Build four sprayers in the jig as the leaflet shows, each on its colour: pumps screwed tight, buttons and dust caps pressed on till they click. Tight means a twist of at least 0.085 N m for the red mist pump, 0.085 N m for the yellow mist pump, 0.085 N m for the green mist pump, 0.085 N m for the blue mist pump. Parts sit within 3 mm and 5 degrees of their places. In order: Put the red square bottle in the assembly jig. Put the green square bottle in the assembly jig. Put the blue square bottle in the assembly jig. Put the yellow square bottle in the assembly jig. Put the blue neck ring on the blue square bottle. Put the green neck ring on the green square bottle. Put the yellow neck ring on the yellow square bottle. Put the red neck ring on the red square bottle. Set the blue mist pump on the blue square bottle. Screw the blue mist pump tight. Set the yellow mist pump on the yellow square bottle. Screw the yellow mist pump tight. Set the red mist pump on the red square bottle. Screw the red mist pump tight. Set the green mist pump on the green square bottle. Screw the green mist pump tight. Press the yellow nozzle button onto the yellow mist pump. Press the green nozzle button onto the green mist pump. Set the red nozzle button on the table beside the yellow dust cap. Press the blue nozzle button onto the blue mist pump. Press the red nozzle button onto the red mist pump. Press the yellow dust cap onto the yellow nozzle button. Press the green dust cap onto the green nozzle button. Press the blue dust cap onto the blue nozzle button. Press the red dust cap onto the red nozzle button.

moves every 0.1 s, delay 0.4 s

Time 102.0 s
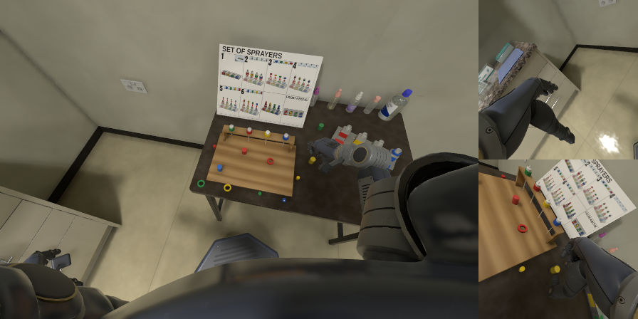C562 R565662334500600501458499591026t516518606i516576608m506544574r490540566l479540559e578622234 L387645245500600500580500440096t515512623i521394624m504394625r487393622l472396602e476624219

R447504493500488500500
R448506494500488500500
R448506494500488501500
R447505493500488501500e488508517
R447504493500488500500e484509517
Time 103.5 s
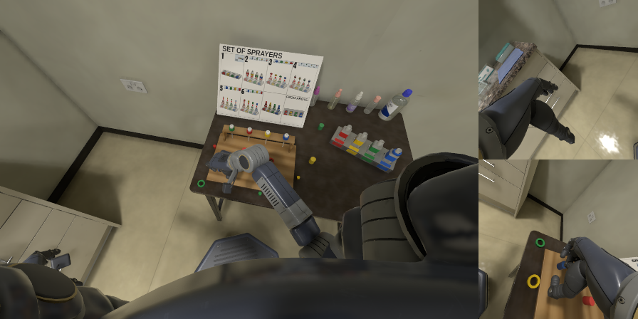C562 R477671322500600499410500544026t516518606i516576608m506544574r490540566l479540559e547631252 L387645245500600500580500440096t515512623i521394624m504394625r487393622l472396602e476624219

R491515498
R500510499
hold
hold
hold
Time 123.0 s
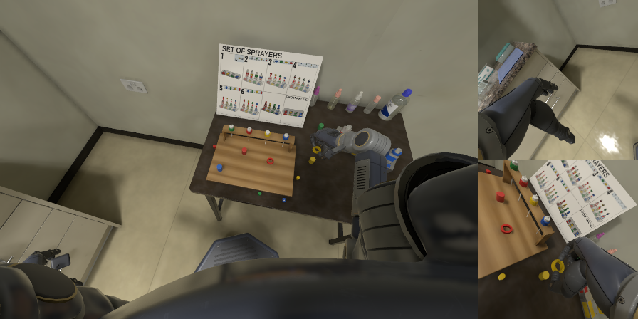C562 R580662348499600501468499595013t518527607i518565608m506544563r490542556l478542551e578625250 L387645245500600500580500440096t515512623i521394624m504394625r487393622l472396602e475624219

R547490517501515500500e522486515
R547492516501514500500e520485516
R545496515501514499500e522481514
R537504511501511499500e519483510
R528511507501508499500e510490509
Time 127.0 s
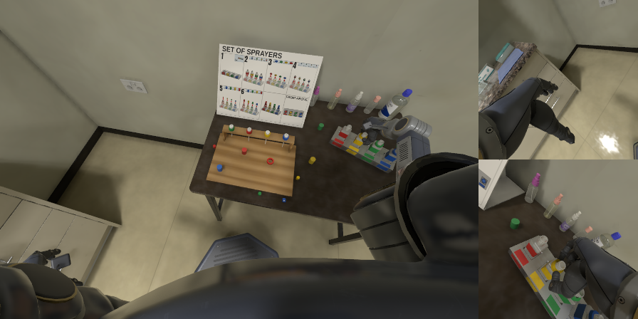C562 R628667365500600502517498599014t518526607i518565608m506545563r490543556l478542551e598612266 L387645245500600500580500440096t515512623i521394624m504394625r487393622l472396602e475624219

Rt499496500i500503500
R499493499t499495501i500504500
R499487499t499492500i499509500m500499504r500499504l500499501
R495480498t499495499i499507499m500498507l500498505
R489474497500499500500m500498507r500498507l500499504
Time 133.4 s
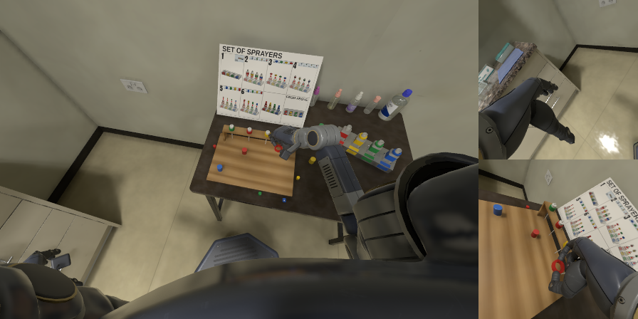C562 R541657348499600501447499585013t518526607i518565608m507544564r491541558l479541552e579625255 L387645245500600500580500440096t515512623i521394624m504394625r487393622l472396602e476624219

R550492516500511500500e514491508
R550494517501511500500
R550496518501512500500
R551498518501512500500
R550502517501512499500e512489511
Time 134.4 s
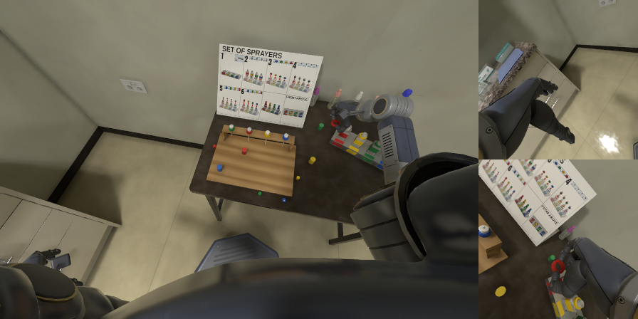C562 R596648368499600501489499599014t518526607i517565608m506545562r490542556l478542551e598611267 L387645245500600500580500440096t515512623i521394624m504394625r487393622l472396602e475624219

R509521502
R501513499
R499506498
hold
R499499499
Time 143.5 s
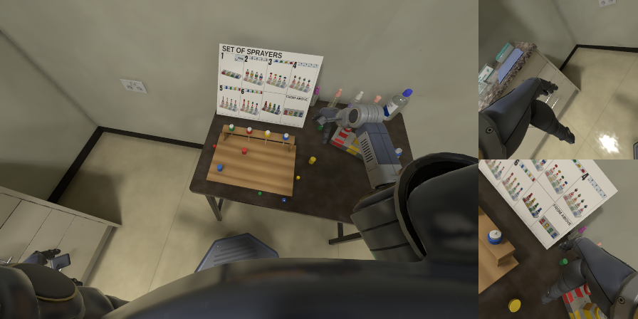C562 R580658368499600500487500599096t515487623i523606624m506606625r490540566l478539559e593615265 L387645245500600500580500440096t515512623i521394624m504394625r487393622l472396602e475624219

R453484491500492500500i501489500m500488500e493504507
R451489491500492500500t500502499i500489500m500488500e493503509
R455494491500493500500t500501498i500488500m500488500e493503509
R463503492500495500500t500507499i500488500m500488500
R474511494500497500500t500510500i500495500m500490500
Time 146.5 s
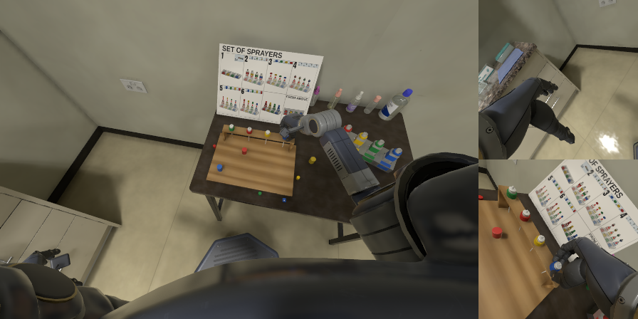C562 R546660361499600500468500595015t516533623i524563625m506562624r490540563l479539557e586620266 L387645245500600500580500440096t515512623i521394624m504394625r487393622l472396602e475624219

R500463498t501517494l500501498
R500461499i498491497m500491497r499501498l500501498
R504464499t502518494e519482514
R517470497i498490497r499501499l500501499e524480504
R531477494e522484492
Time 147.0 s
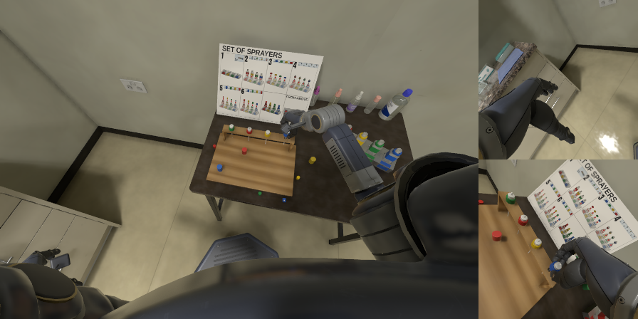C562 R547651361499600500468500595015t515532624i524563625m506562625r491540559l479540553e589618269 L387645245500600500580500440096t515512623i521394624m504394625r487393622l472396602e475624219

R543484492m500491496r500501499l500501499e517490483
R550489492501500501500
R553493492
R553496491
R552497491e504498483
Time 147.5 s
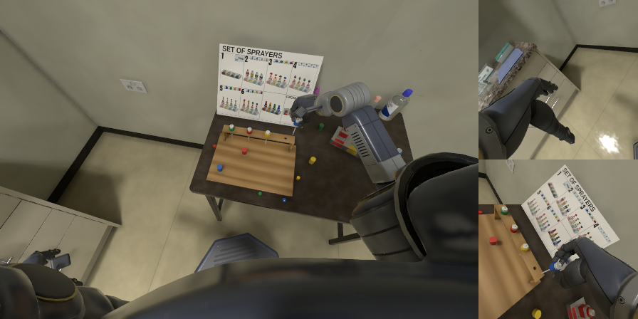C562 R556635360499600500468499595015t515533624i524563625m506562625r490541557l478542552e599610268 L387645245500600500580500440096t515512623i521394624m504394625r487393622l472396602e475624219

R552497491e502499487
R552497490500500500500e505495488
R552496489e508491490
R551497490501500500500
R551498492
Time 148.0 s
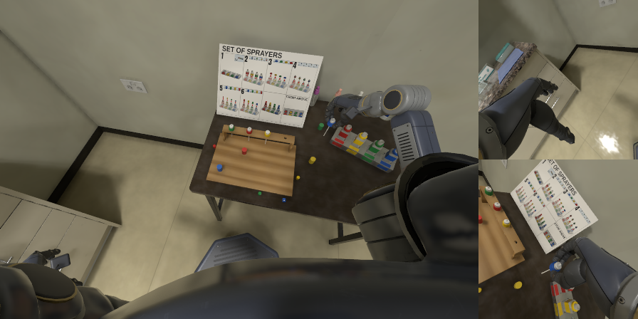C562 R586632356498600501468498595015t515532624i524563625m506562625r490542556l478542551e603607258 L387645245500600500580500440096t515512623i521394624m504394625r487393622l472396602e475624219

R553498492
R554497491
R552496491501500499500
R550497491e509486508
R550499490501500500500e509485512
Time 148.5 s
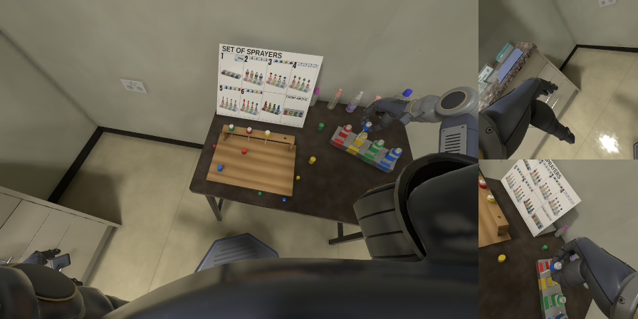C562 R615631351498600502468497595015t515533624i524563625m506562625r490542556l478542551e608601255 L387645245500600500580500440096t515512623i521394624m504394625r487393622l472396602e475624219

R547504491e509484515
R539511493
R528516496
R514516498500500499500
R504512499
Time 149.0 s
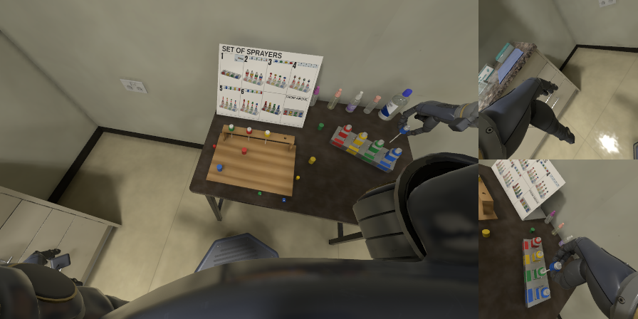C562 R644631347497600504467496594015t515532624i524563625m506562625r490542556l478542551e614592260 L387645245500600500580500440096t515512623i521394624m504394625r487393622l472396602e475624219

hold
hold
R499499498
hold
hold
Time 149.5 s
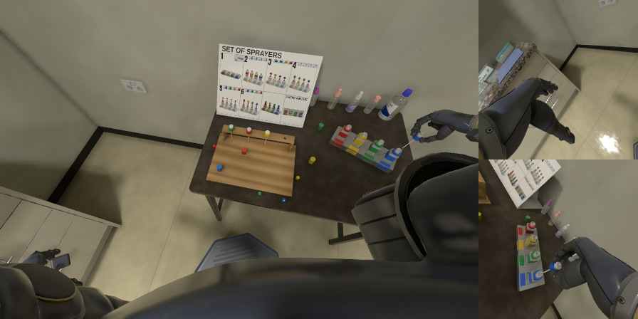C562 R655638345498600504467496594014t515532624i524563625m506562625r490542556l478542551e614590265 L386645245500600500580500440096t515512623i521394624m504394625r487393622l472396602e475624219

hold
hold
R498498500i498489496m500492497r500501499
hold
R499499499
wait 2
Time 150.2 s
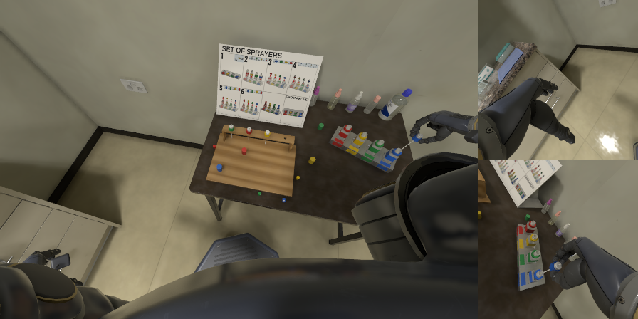C562 R655638345498600504467496594014t515532624i524563625m506562625r490542556l478542551e614590264 L387645245500600500580500440096t515512623i521394624m504394625r487393622l472396602e475624219

R500502499
R500505499
R499509499
R499513499
R499518498
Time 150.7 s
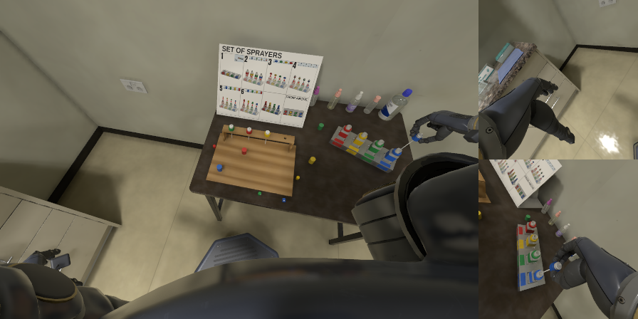C562 R655639345498600504467496594015t515532624i524562625m506562625r490543556l478542551e614590265 L387645245500600500580500440096t515512623i521394624m504394625r487393622l472396602e475624219

R499523498
R499525499
R499522500
R499516500
R499509500
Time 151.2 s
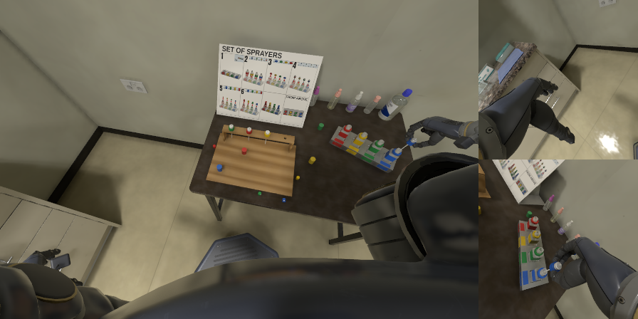C562 R654648345498600504467496594015t515532624i524562625m506562625r490543556l478542551e613593266 L387645245500600500580500440096t515512623i521394624m504394625r487393622l472396602e475624219

R499504499
hold
hold
hold
R500499499
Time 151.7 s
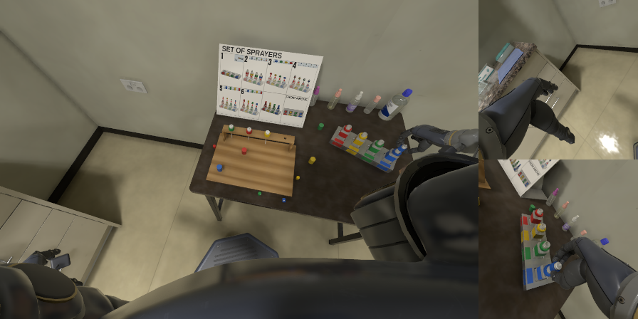C562 R654656345498600504467496594015t515532624i524562625m506562625r490543556l478542551e611594269 L387645245500600500580500440096t515512623i521394624m504394625r487393622l472396602e475624219

R500500500
R500501500
R500503499
R499504499
R499504499
R499504499
R499504499
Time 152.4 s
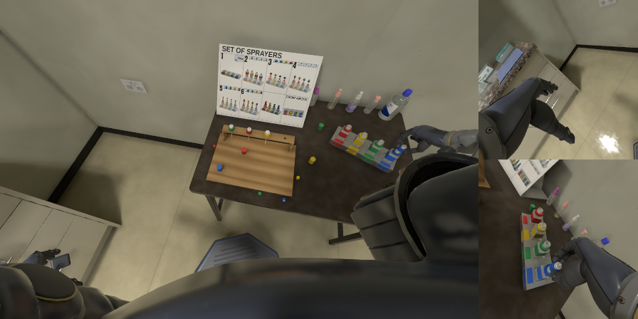C562 R655657345498600504467496594015t515532624i524562625m506562625r490543556l478542551e611594270 L387645245500600500580500440096t515512623i521394624m504394625r487393622l472396602e475624219

R499503499
R499502499
R499499499
hold
hold
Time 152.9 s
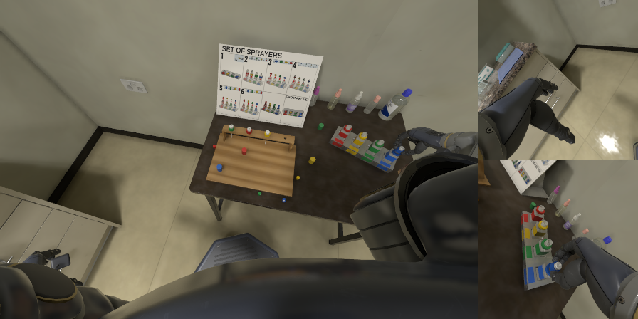C562 R655659346498600504467496594014t515532624i524562625m506562625r490543556l478542551e611594271 L387645245500600500580500440096t515512623i521394624m504394625r487393622l472396602e475624219

hold
hold
hold
R500500499500514500500
R500501498500528500500
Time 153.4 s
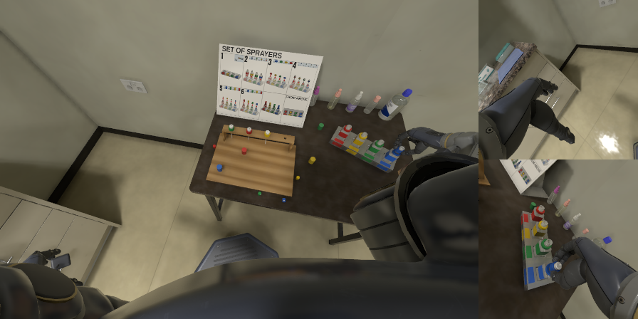C562 R655659346498600504467496594014t515532624i524562625m506562625r490543556l478542551e611594271 L387645245500600500580500440096t515512623i521394624m504394625r487393622l472396602e475624219

R498501497500533500500
R498501498500535500500e484523473
R498501499500537500500
R498501500500538500500e484518488
R498501500500538500500
R498501500500538500500
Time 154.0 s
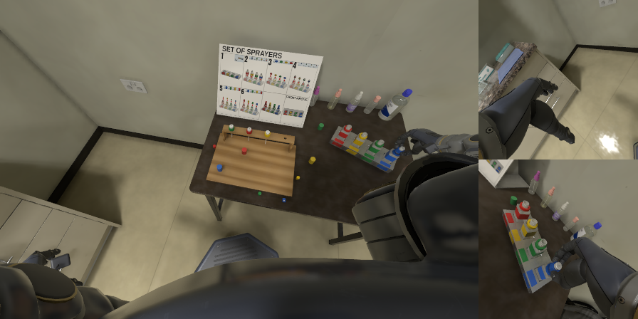C562 R655659345499600504507496600014t515532624i524562625m506562625r490543556l478542551e606604257 L387645245500600500580500440096t515512623i521394624m504394625r487393622l472396602e475624219

R498500500500539499500e485513513
R498500500500542499500
R498501501499545500500
R498501501499549500500
R498501501499548500500e512481539
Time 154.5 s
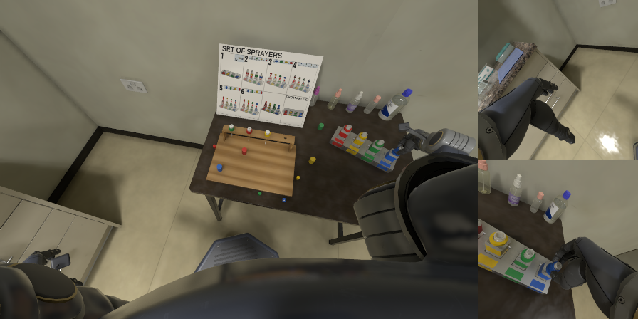C562 R654659346502600504571496571014t514532624i524562625m506562625r490543556l478542551e598612256 L387645245500600500580500440096t515512623i521394624m504394625r487393622l472396602e475624219

R499500500500530499500
R500500499499511499500t504518494i498489496
hold
hold
R499500499t503513496i498491497m500494498
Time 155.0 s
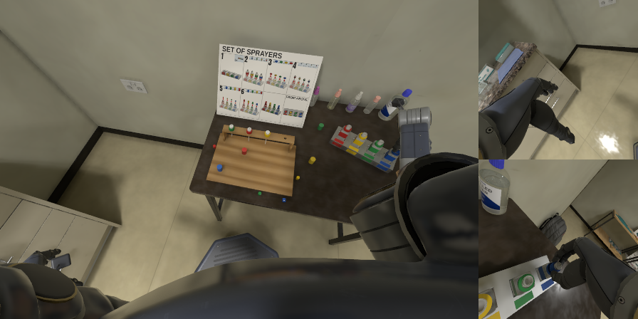C562 R654659346504600501600496495014t514532624i524562625m506562625r490543556l478542551e600608272 L387645245500600500580500440096t515512623i521394624m504394625r487393622l472396602e475624219

Rt501505499i499497499m500498499
R499500499500499500500t500499500i500501500m500501500
R500500499500495500500t500498500i500502500m500502500
R500500499500478501500t500497500i500503500m500503500
R500500498500460502500t500496500i500504500m500504500
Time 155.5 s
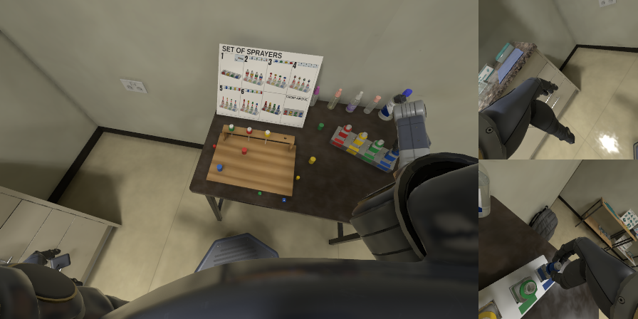C562 R654660346505600500599495491015t515532624i524562625m506562625r490543556l478542551e600608273 L387645245500600500580500440096t515512623i521394624m504394625r487393622l472396602e475624219

R500499497500453501500t500494500i500506500m500507500r500499504l500498503
R500498498501452501500i500504500r500499503l500499503
R500498499501455501500m500503500r500498507l501498506
R501498499500460500500r500499504l501499503
R501498499500462500500
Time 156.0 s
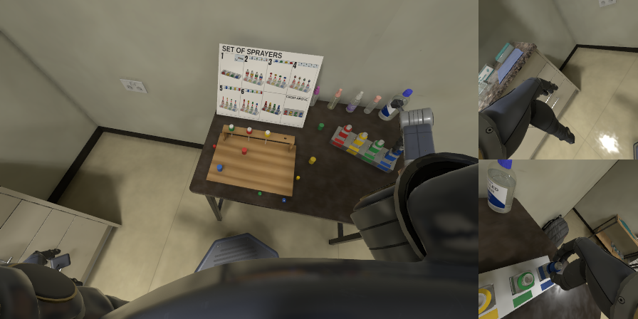C562 R654660345502600501595497532023t514528624i524566625m506566625r490543556l478542551e601609260 L387645245500600500580500440096t515512623i521394624m504394625r487393622l472396602e475624219

R502498499500463501500i500501500r500500502l500500502
R502498498500464501500r500500502e509488511
R501497499500464500500r500500502
R500497500500464500500r500500502l500500502
R500498500500464500500r500500502
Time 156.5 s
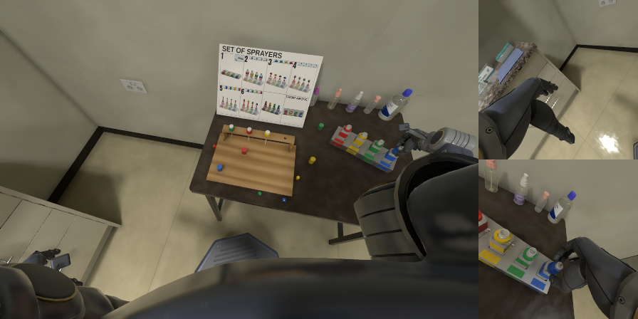C562 R654660346500600501543499590031t514524624i524570625m506570625r490541562l479540556e608602253 L387645245500600500580500440096t515512623i521394624m504394625r487393622l472396602e475624219

R499498500500468500500t501505500i500496500m500494500l501499501
R499498500501483500500t501511500i500489500m500489500
R499498500
Rt500503500i500496500m500495500
Rm500499499
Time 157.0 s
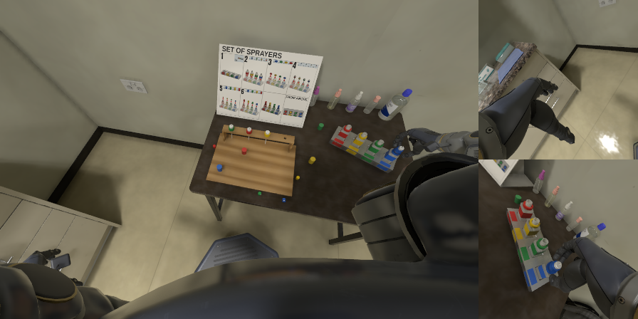C562 R655660346499600500477500597032t514524624i524570625m506570625r490541565l478540559e612593269 L387645245500600500580500440096t515512623i521394624m504394625r487393622l472396602e475624219

Rt501509497i499497499m500495498r500500499l500500499
R500499499499506499500t502518494i498493497m500492496r500500497l500500497
R500500498499520499500t502521493i498490497m500490496
R498500498500531500500t502519494r500500497e491522465
R497499498501536500500i499490497m499490495r500500497l501501497e484528471
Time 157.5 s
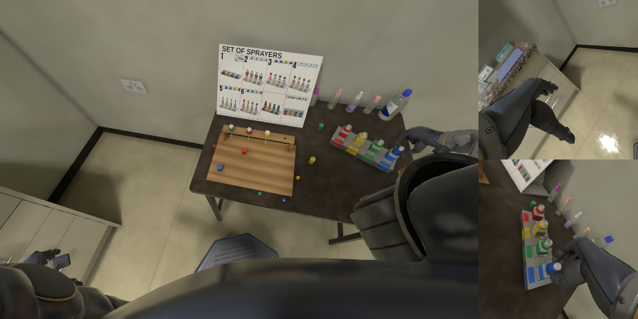C562 R654659346499600501468499595018t515529624i524563625m506562626r490541566l479539559e612592271 L387645245500600500580500440096t515512623i521394624m504394625r487393622l472396602e475624219

R498499499500538500500t502519494
R499499500500538500500m499490496r500500497e488516486
R499499500500538500500t502519493r500500497l500500498
R499499499500539500500
R499499499500539500500e489512509
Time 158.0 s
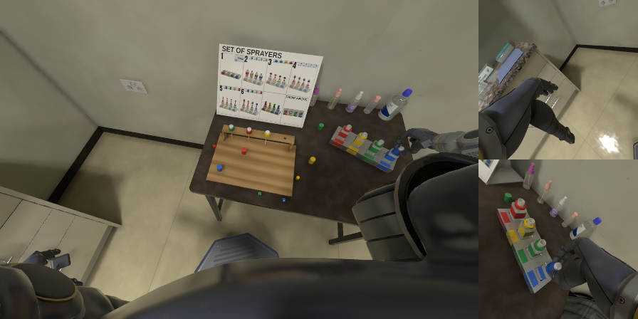C562 R654660346499600500516500599015t515532624i524562625m506561625r490540561l479539555e607603256 L387645245500600500580500440096t515512623i521394624m504394625r487393622l472396602e475624219

R499500500500542500500r500501498l500501499
R499500500500546500500
R499500499499549500500
R499500499499550500500t502516495i498491498m500492497l500501499e504487541
R499499499499534499500t501507498i499496499m500496499
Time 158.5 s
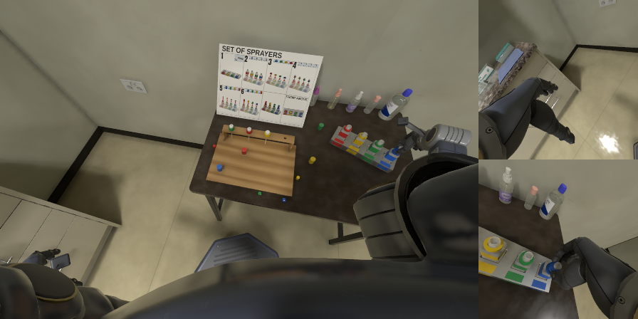C562 R654659346499600501578500562014t515532624i524562625m506561625r490540558l479540553e601609258 L387645245500600500580500440096t515512623i521394624m504394625r487393622l472396602e475624219

R499499499499513500500t500499500i500501500m500501500l500499500
Rt500498500i500502500m500502500r500500501l500499501
R499499498499498500500t500497500i500503500m500503500
R500499499499482500500t500497500i500504500m500504500
R500499499500462501500t501494500i500506500m500507500r500500502l500500502
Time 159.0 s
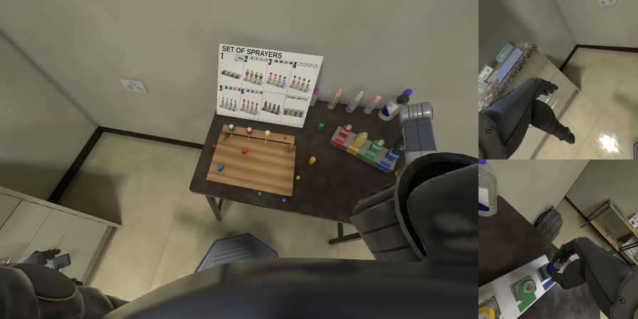C562 R654660346501600501600499492015t514531624i524562625m506561625r491541557l478541551e602606272 L387645245500600500580500440096t515512623i521394624m504394625r487393622l472396602e475624219

R499499498500453501500r500499504
R499499497501452500500i499503500l501499505
R500499498501455500500l500500503
R500498499501459500500r499500502l500500503
R500499499501462500500r499500502l500500502e509489492
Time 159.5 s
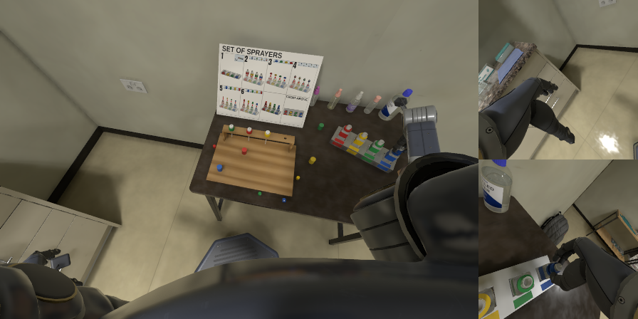C562 R654660346499600500596500529027t515526624i525568625m506568625r491541559l478540553e603607261 L387645245500600500580500440096t515512623i521394624m504394625r487393622l472396602e475624219

R500499498501463500500
R500498499501463500500r500500502
R500498499500463500500r500500502l501500501
R500498500500463500500r500500502
R500499500501463500500r500500502
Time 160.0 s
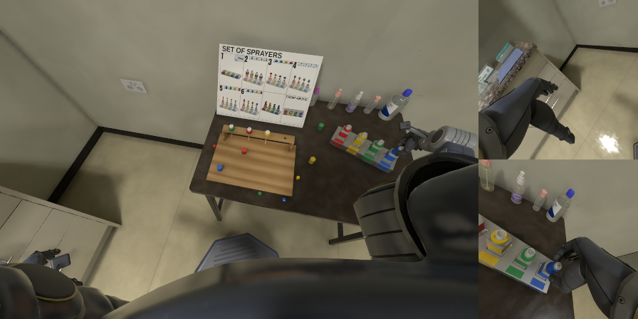C562 R654660345499600500546500589032t515524624i524570625m506570626r490540563l478540558e608602254 L387645245500600500580500440096t515512623i521394624m504394625r487393622l472396602e475624219

R499498500501467500500t500503501i500495500m501495500
R499498501501481500500t500510501i500489500m501489500l500499501
R499498500t500511500m500492500
Rt500505500i500494500m500494500
R499498498500501500500t500504499i500497499m500497499
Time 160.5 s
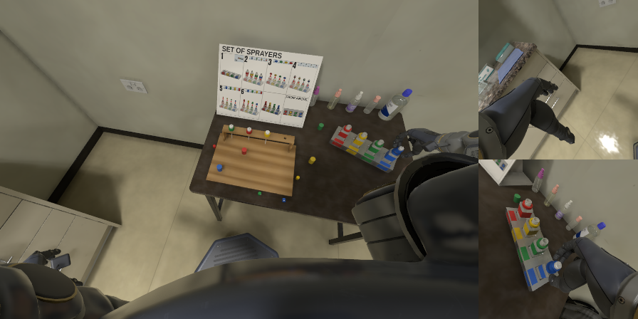C562 R655660345499600500478500598032t515524624i524570625m506570626r490540566l479540559e612593268 L387645245500600500580500440096t515512623i521394624m504394625r487393622l472396602e475624219

Rt501512496i499494498m500494497r500500498l500501498
R500500499499505500500t502521492i498491496m499491495r500500497l501500497
R500500498499518500500t503522492i498490496m499491495
R499500498500531500500t503522493i498488496m499490496r500500497l501501497e492521465
R498499498500536500500t503521493r500500497l501501497e486526469
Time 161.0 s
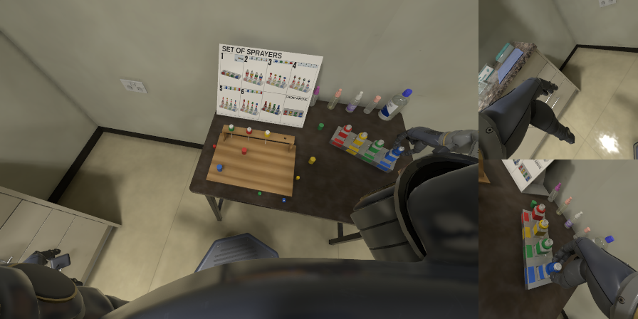C562 R654660346499600501468499595017t515529625i524562626m507561626r490540566l479539560e612592270 L387645245500600500580500440096t515512623i521394624m504394625r487393622l472396602e475624219

R498498499500537499500e483525479
R499499500500538499500r500500497l500500498
R499499500500538500500
R499499499500538500500r500501497l500500498e489513500
R499499499500539500500
